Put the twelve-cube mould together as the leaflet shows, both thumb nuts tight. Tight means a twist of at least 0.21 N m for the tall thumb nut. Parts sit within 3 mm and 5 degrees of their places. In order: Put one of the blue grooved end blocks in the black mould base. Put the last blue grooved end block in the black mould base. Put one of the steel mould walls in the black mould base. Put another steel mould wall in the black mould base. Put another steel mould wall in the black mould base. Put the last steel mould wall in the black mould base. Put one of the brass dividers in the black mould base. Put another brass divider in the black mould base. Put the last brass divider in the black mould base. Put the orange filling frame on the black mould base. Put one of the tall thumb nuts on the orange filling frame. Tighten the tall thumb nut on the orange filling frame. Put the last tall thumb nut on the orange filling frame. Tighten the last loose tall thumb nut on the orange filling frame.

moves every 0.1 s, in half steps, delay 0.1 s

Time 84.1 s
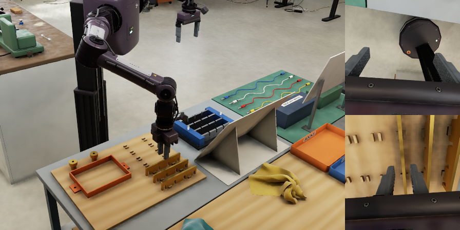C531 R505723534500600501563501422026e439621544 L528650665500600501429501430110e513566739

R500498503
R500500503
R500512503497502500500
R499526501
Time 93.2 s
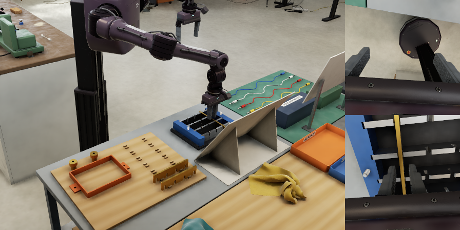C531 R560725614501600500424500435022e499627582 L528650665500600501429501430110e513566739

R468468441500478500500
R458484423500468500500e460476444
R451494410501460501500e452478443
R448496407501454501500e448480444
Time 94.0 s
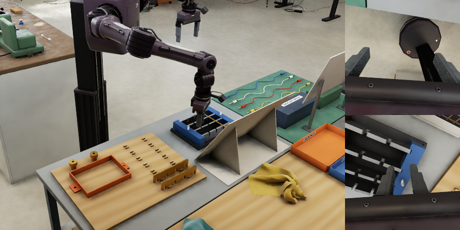C531 R542717581501600500467500405026e478617558 L528650665500600501429501430110e513566739

R449502403500444500500
R448500405500444500500
R448498407500444500500
R449498409499446501500
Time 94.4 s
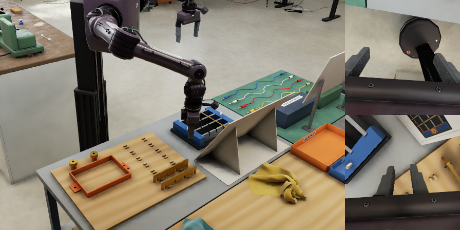C531 R531718559500600501509501400026e464615551 L528650665500600501429501430110e513566739

R451498407497450500500e459508485
R452498409500456500500e460518486
R458500417500464500500
R465504430500472500500
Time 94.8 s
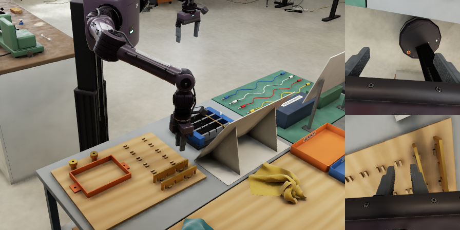C531 R520718538500600500546500411026e453616547 L528650665500600501429501430110e513566739

R471510447499478501500
R478516462497482500500
R486520478499488499500e504514501
R491520492e504518499
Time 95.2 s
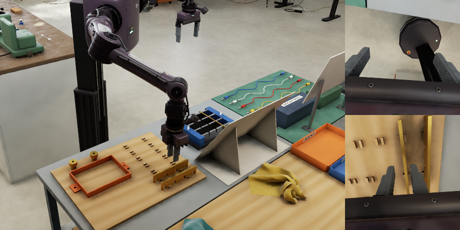C531 R514720525500600500561500421026e450618546 L528650665500600501429501430110e513566739

Re506512500
R497502503
hold
hold
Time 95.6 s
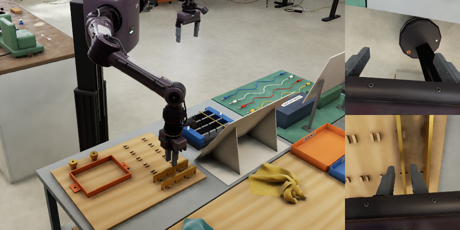C531 R513723524500600500563500422026e449620546 L528650665500600501429501430110e513566739

hold
hold
R500496503
R501496504
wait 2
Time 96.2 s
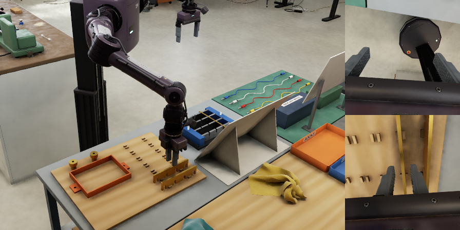C531 R513723524500600500563500422026e450620546 L528650665500600501429501430110e513566739

hold
R496512501
R496528501
R497540503
R497544503
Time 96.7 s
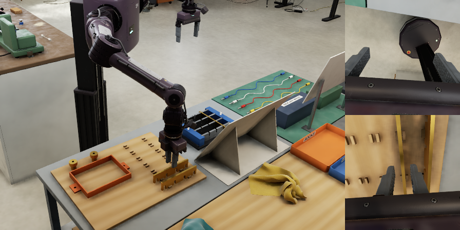C531 R513726524500600500562500422026e451621546 L528650665500600501429501430110e513566739

R497536503
R496524504500500500500
R497510503
hold
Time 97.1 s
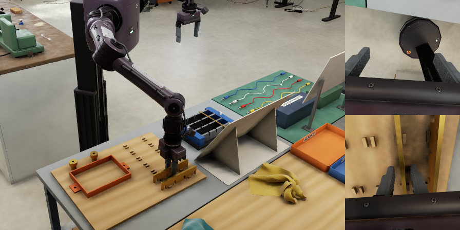C531 R513735524500600500562500422026e454624547 L528650665500600501429501430110e513566739

R499498504
R497498503500500500474
hold
hold
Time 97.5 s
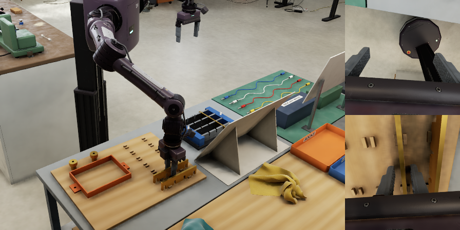C531 R513735524500600501562500422026e454625547 L528650665500600501429501430110e513566739

hold
hold
hold
hold
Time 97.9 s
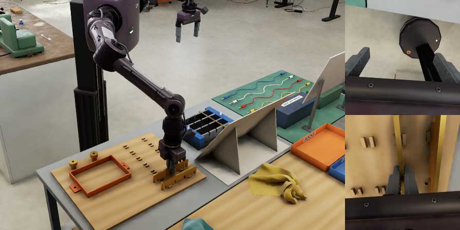C531 R513735524500600500562500422006e454625547 L528650665500600501429501430110e513566739

hold
R499496504
R497486506
R497474506
R497456506
R499442504
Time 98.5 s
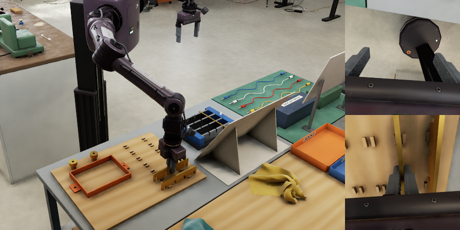C531 R513733524500600500562500422006e453624547 L528650665500600501429501430110e513566739

R500444503
R499458501
R499476501
hold
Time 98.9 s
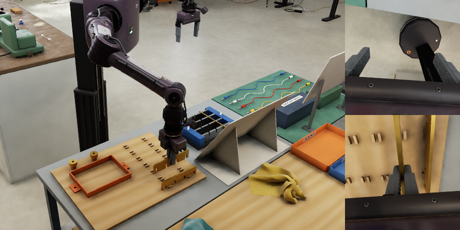C531 R513723524500600501562500422006e449620546 L528650665500600501429501430110e513566739

hold
hold
R500484508499508499500
R502472518499518499500
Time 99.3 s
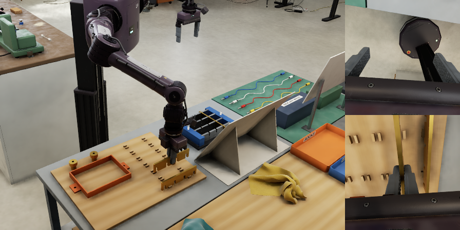C531 R513722524500600501562501422006e449620546 L528650665500600501429501430110e513566739

R509470539500524500500
R515476562501530501500
R524484585500540500500
R527494599499550501500
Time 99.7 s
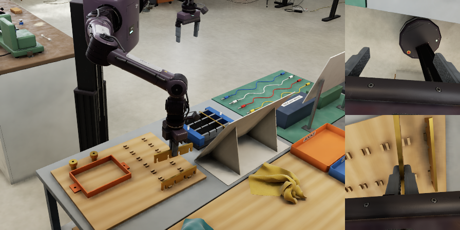C531 R515717532500600500547500412006e448619545 L528650665500600501429501430110e513566739

R533500601500556500500e540498511
R538498598500560500500
R542496597500560500500
R544496598500556500500
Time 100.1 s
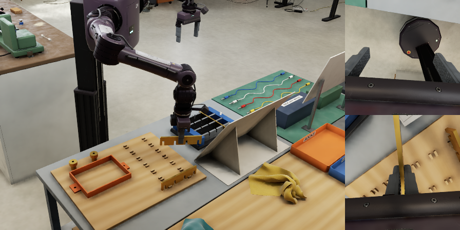C531 R523717553500600500508500400006e455619547 L528650665500600501429501430110e513566739

R545496597500550500500
R547494598501548499500
R548494597501548499500
R548496594500548500500e576498546
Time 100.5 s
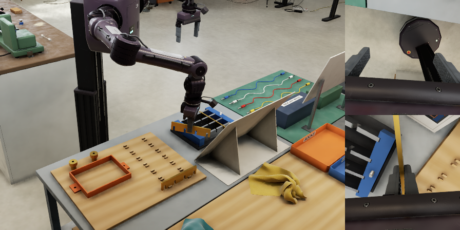C531 R534717574500600500468500405006e468622552 L528650665500600501429501430110e513566739

R547496590500546500500e574492550
R547496587499542499500e567500554
R541498579499534499500e560504553
R532502567500528500500e553496552
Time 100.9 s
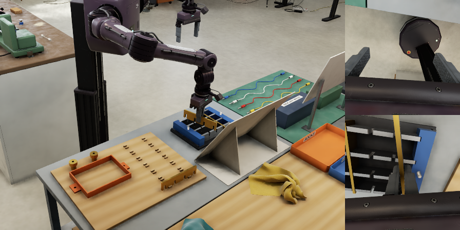C531 R545717594500600500438500422006e483622563 L528650665500600501429501430110e513566739

R523508553500522500500
R518514539501516499500
R507518524
R502516510499502499500
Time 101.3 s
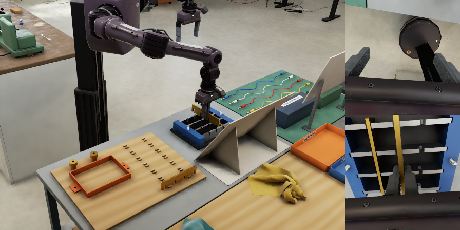C531 R552721606500600501424500434006e492623572 L528650665500600501429501430110e513566739

R500508503
R499500501500500500500
hold
hold
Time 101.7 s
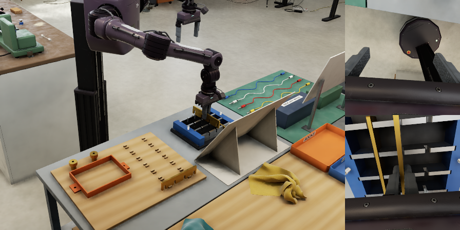C531 R552723607500600500424500435006e493624573 L528650665500600501429501430110e513566739

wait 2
R496498499
hold
R496496501
hold
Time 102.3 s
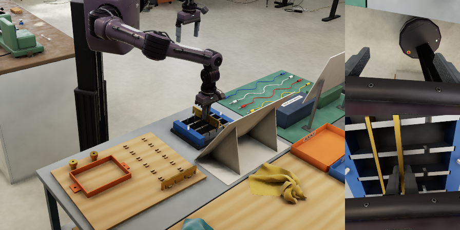C531 R552723607500600500424500435006e493624573 L528650665500600501429501430110e513566739

hold
R499506501
R499516501
R499522501
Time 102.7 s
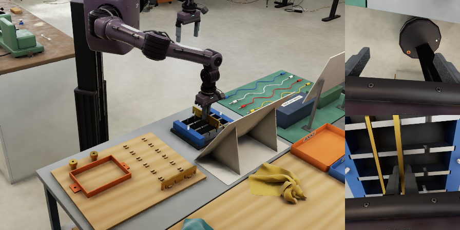C531 R552723607500600500424500435006e493625573 L528650665500600501429501430110e513566739

R500522500499502499500
R500520500
R497512500
R496506501
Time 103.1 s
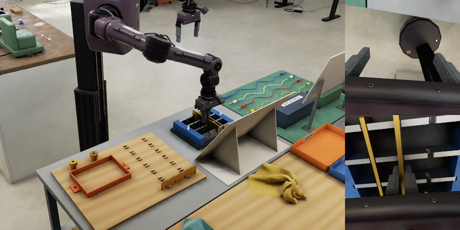C531 R552729607500600500424500435006e494628574 L528650665500600501429501430110e513566739

R493502502
R494504503
R496506504
R497506500
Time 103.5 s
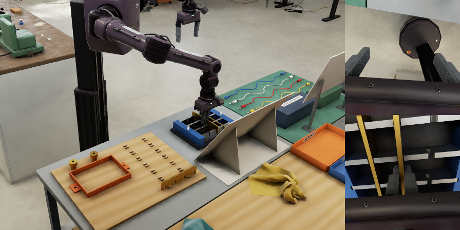C531 R552730607500600500424500435006e493628574 L528650665500600501429501430110e513566739

R499506499
R497508500
R497508500
R497508500500500500500
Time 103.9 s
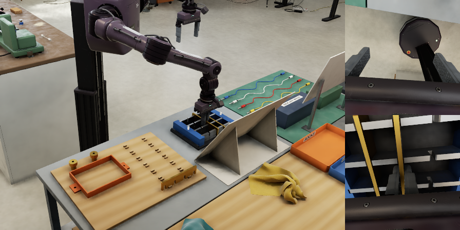C531 R552733607500600500424500435006e494630575 L528650665500600501429501430110e513566739

R497508500
hold
hold
R497502500500500500516
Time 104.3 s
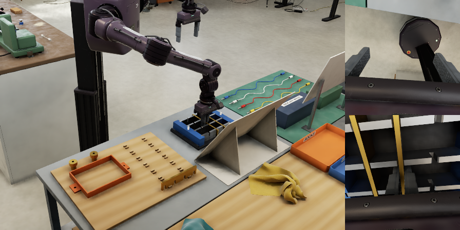C531 R552735607500600500424500435006e494631575 L528650665500600501429501430110e513566739

hold
hold
hold
hold
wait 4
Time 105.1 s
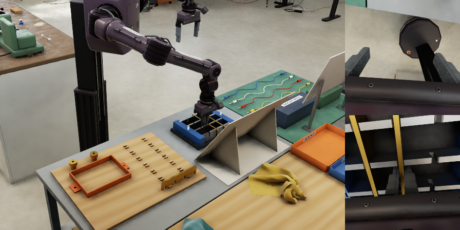C531 R552735607500600500424500435010e494631575 L528650665500600501429501430110e513566739

hold
R497494503
R497484503
R499470501
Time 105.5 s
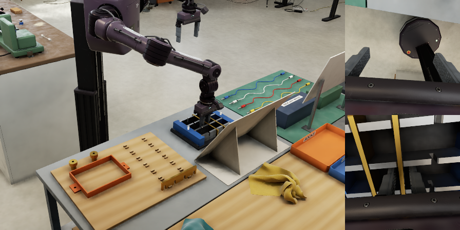C531 R552735607500600500424500435022e494631575 L528650665500600501429501430110e513566739

R497450500
R497434497
R488436486500496500500e490464482
R478448471500490500504e478464473
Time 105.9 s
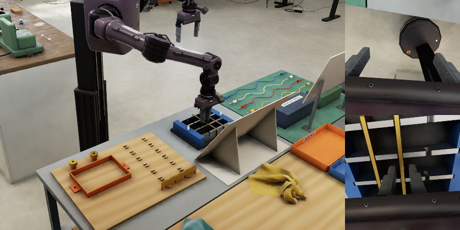C531 R552725606500600500424500435022e492626572 L528650665500600501429501430110e513566739

R467466448500480500500
R458484428500468500500
R451498416500460500500
R449500409500456500500
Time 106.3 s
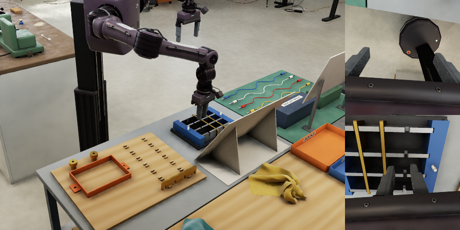C531 R545717596501600500435500424026e484620563 L528650665500600500429501430110e513566739

R446498406499454501500
R446496406499452501500
R450498405500450500500e442486468
R453500405500450500500
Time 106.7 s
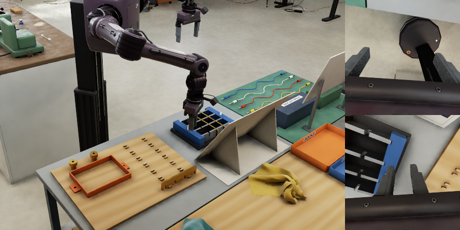C531 R532717572500600500469500405026e466616551 L528650665500600501429501430110e513566739

R455500403499446501500
R459500402499442501500
R470498399500440500500
R477498397500440500500
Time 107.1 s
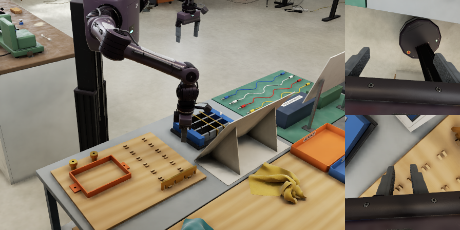C531 R524718553500600500505500400026e457615548 L528650665500600501429501430110e513566739

R486496400500444500500e499510499
R491496403497450500500e511514503
R496500412497462500500e521514507
R500504425500472500500
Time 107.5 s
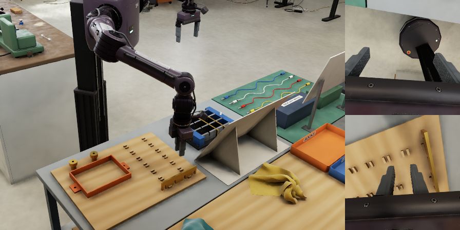C531 R520718530500600500545500411026e455617547 L528650665500600501429501430110e513566739

R502510441500476500500
R501516456499480499500e533520512
R498520476e524522510
R497518492e517520505
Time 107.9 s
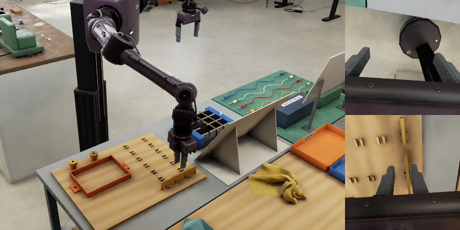C531 R521720516500600501561501421026e461620549 L528650665500600501429501430110e513566739

R497510500
hold
hold
hold
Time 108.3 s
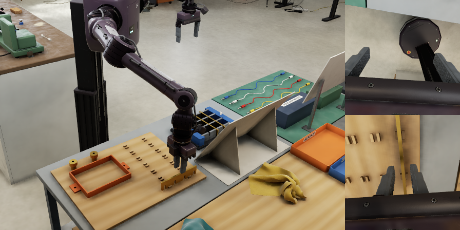C531 R521723514500600500562500422026e462622549 L528650665500600501429501430110e513566739

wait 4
R499496504
hold
hold
hold
R497514503500498500500
R497530503
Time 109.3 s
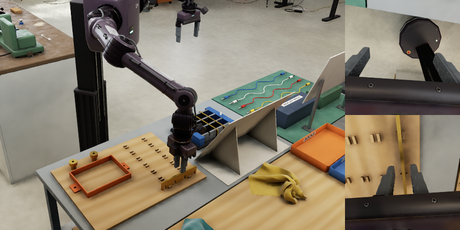C531 R521723514500600500562500422026e462622549 L528650665500600501429501430110e513566739

R497542503
R497546503
R497538503
R497524503
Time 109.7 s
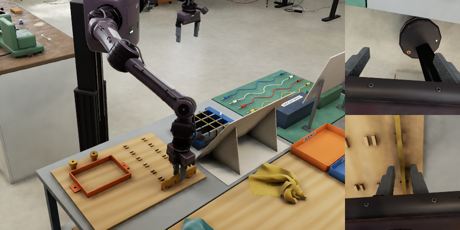C531 R521733514500600501563501422026e465627551 L528650665500600501429501430110e513566739

R497510503
hold
hold
R499496504500500500474
hold
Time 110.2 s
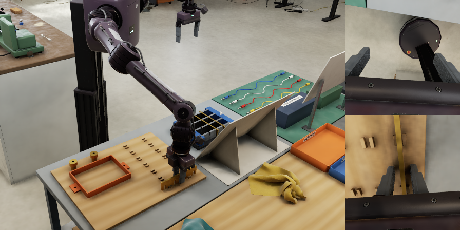C531 R521736514500600500563500422026e466629552 L528650665500600501429501430110e513566739

hold
hold
hold
hold
